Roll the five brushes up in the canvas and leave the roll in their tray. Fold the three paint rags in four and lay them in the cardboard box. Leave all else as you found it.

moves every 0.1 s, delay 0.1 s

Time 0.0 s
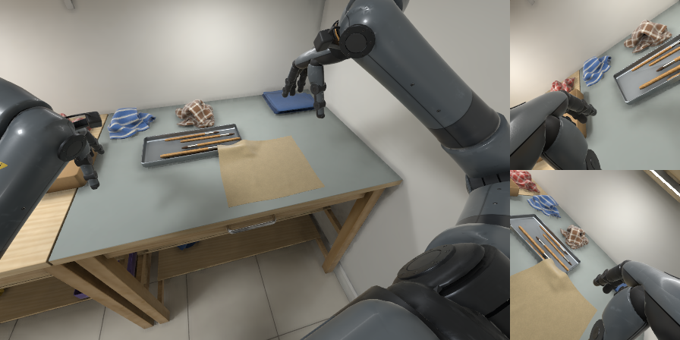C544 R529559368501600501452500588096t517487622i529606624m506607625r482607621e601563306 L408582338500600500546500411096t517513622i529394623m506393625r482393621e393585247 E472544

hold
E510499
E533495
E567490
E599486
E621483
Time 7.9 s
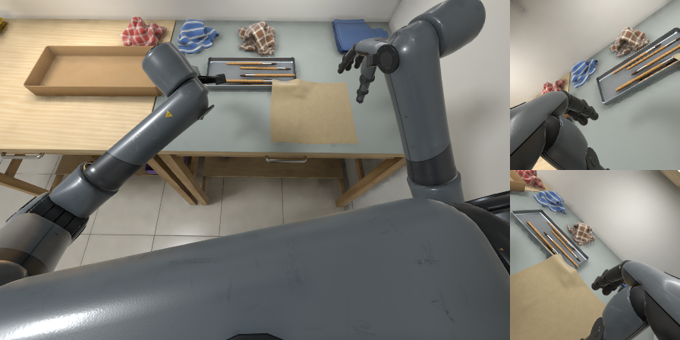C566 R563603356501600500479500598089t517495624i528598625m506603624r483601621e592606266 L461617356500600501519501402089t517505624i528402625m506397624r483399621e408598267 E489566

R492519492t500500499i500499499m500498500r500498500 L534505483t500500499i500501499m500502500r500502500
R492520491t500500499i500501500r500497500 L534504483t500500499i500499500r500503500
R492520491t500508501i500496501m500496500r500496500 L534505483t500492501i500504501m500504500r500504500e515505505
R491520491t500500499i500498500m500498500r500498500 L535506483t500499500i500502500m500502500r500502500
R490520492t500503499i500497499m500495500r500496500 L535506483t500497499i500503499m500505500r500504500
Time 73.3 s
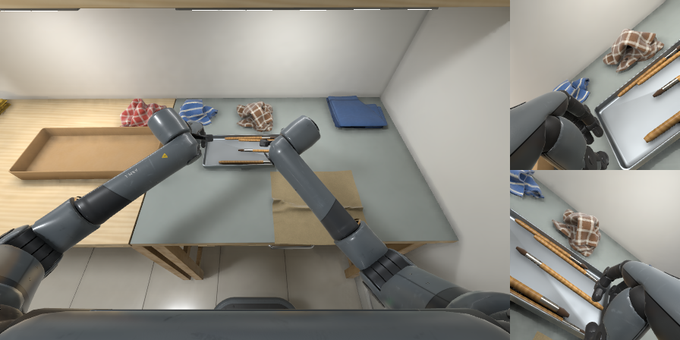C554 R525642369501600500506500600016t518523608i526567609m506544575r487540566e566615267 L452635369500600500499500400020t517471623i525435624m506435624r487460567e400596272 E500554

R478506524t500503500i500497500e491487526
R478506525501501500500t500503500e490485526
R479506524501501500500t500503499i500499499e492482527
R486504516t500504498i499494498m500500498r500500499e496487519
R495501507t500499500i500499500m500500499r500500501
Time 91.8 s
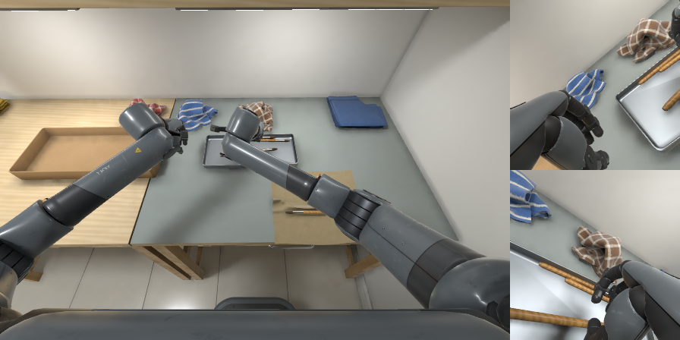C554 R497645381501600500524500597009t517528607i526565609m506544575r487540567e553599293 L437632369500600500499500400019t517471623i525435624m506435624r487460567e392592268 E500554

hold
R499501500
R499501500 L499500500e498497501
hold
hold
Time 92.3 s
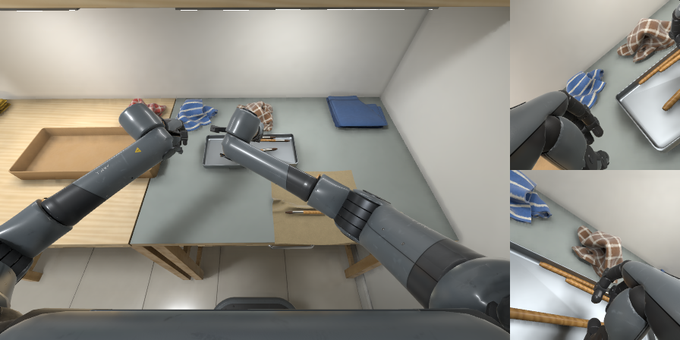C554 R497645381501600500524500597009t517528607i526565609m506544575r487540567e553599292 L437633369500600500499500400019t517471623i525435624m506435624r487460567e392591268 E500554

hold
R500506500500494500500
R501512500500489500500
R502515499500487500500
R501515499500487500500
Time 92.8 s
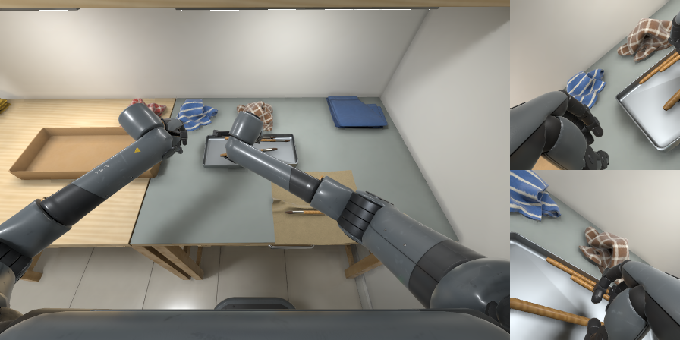C554 R497649381501600500514500599009t517528607i526565609m506544575r487540567e555599292 L437633369500600500499500400019t517471623i525435624m506435624r487460567e392591268 E500554

R501516500500491500500
R500516500
R500512500
R499507500
R500504500
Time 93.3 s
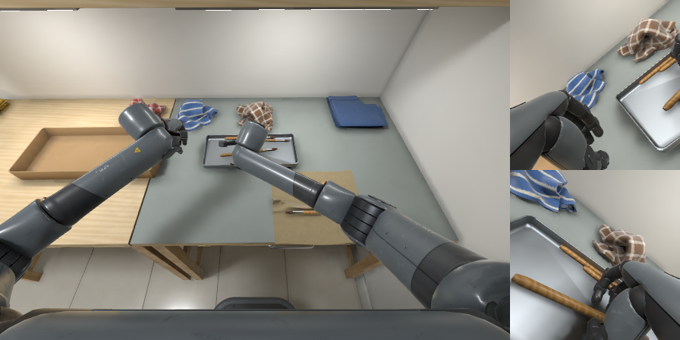C554 R497656381501600500503500600009t517528607i526565609m506544575r487540567e557601290 L437633369500600500499500400019t517471623i525435624m506435624r487460567e392591268 E500554

R500504500
hold
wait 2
Rt500505500i499495500
hold
hold
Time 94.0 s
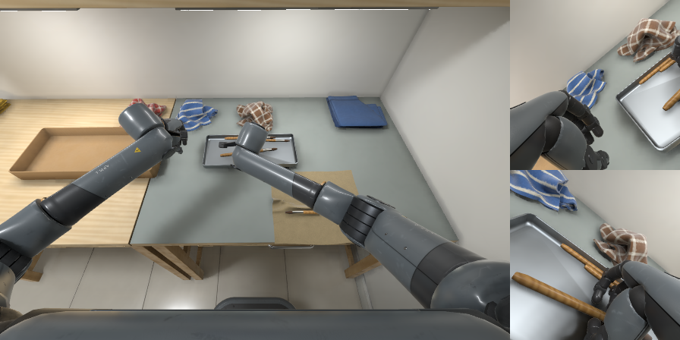C554 R497657381501600500503500600008t517529607i525564609m506544575r487540567e556601290 L437633370500600500499500400019t517471623i525435624m506435624r487460567e392591268 E500554

Ri499496500
Ri499496501
Rt500501501i499496501
Rt500499500i500500499
Rt501502499i500499498m500500498r500500498
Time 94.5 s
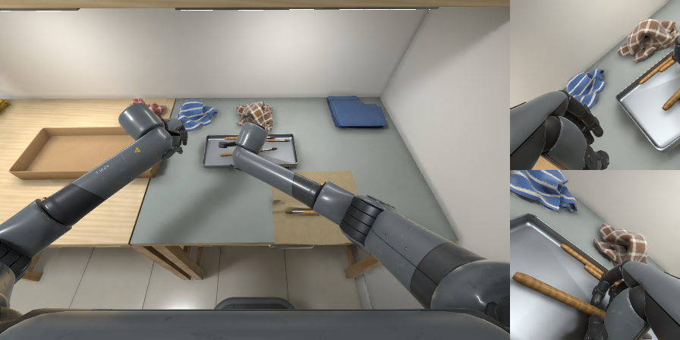C554 R497657381501600500503500600001t517533607i525557609m506544575r487540567e556601290 L437633370500600500499500400019t517471623i525435624m506435624r487460567e392591268 E500554

Rm500500497r500500497
Rt501503499i500496499m500500497r500500497
Rm500500497r500500497
R500499500m500500497r500500497
R501495500m500500497r500500497
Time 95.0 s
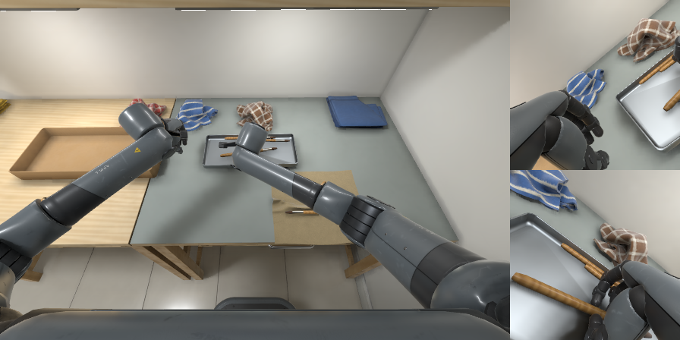C554 R497657381501600500503500600000t517533607i525557608m506544571r487540563e556601290 L437633370500600500499500400019t517471623i525435624m506435624r487460567e392591268 E500554

R500492501t501504499m500500497r500500497
R500490501m500500497r500501498
R499490500
R500490500
R500491499m500501499r500501499
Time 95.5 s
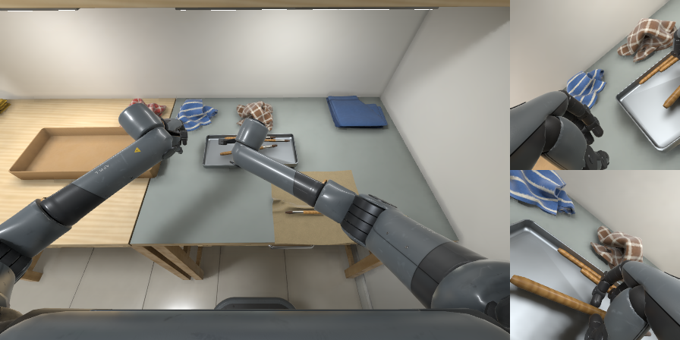C554 R497653381501600500503500600000t517534607i525557608m506544566r487541559e557600291 L437633369500600500499500400019t517471623i525435624m506435624r487460567e392591268 E500554

R500491499
R500493500
hold
hold
hold
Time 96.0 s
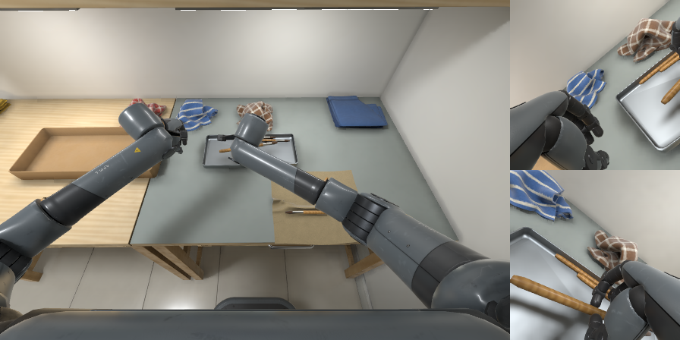C554 R497650381501600500503500600000t517534607i525557608m506545565r487542558e557600291 L437633369500600500499500400019t517471623i525435624m506435624r487460567e392591268 E500554

R509490489500503500500e514503496
R519481478500506500500 L503500500t500501500i500499500m500499500
R526486471500505500500 L514500503
R528495470500504500500 L526501507t500502500m500499500
R529500469499503500500 L532503510m500499500
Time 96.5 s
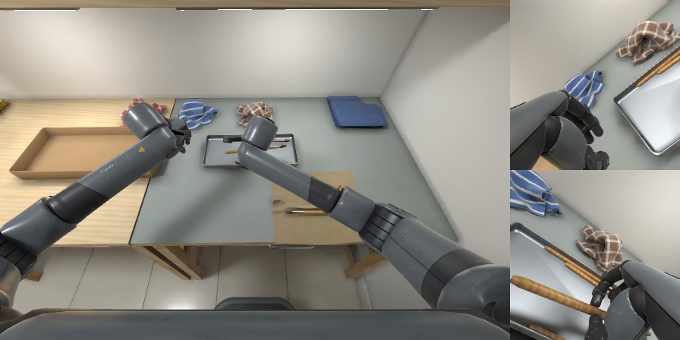C554 R505644372501600501510499600000t517534607i525557608m506545565r487542558e566603287 L441633371500600500499500400021t517472624i525434624m506435624r487460567e393592269 E500554

R528501469499503500500 L533504511i500499500m500499500
R527502469499503500500 L533503510m500499500
R526502469499503500500 L532501510t500501500i500498500m500499500
R526501469500503499500e525503475 L531501510m500499500
R526501470500503499500 L531502510t500501500m500498500
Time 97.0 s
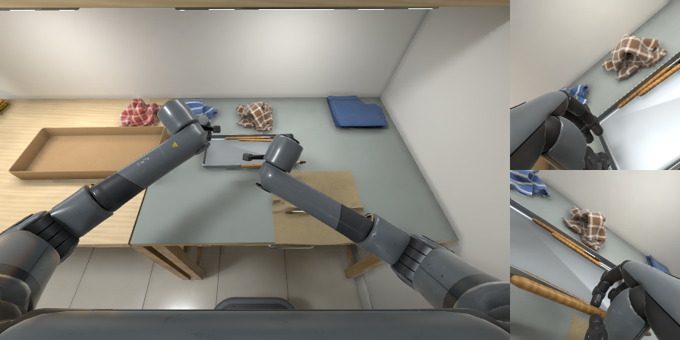C554 R519645356500600500515500599000t517534607i525557608m506545565r487542558e580609273 L458634376500600500499500400024t517473623i525433624m506433625r487460567e404595279 E500554

R527501470499503500500 L532503510t500501500m500499500
R527501469499503500500 L533503509t500502500i500499500m500499500
R527501469499503500500 L532503509
R526502468499503499500 L532502510i500499500m500499500e523497516
R527501468500503499500 L532502510m500499500
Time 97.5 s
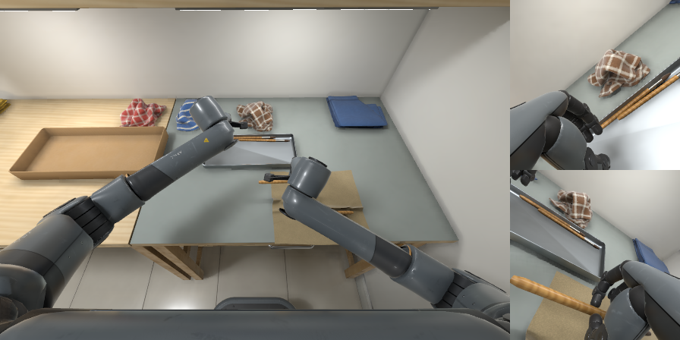C554 R533645339501600500521500598000t517534607i525557608m506545565r487542558e593609257 L475636381500600500499500400027t517475623i525431624m506432625r487460567e417597287 E500554

R528500469500503500500e524489467 L531502510t500501500i500499500m500498500
R528499469499503500500e524486467 L531503510m500499500
R526500471499503500500e521485468 L532503511
R519504477 L531505510
R513509483 L529507509
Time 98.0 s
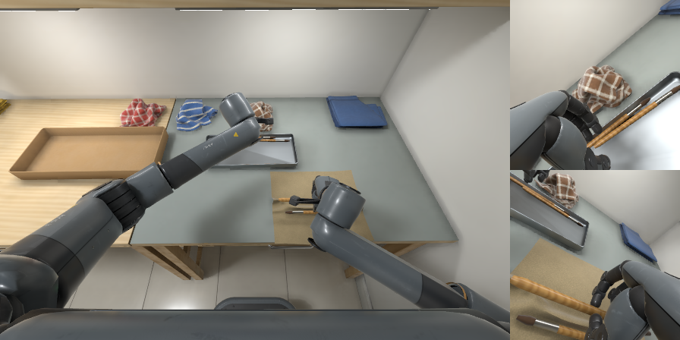C554 R547646323501600500526500597000t517534607i525557608m506545565r487542558e605603239 L493638387500600500499500400029t517476623i526430624m506430625r487460567e431594295 E500554

R510511487 L529508510
R509511489 L528508510
R505511493t500503499 L520508506
R502511497 L511508502
R499510500 L506507501
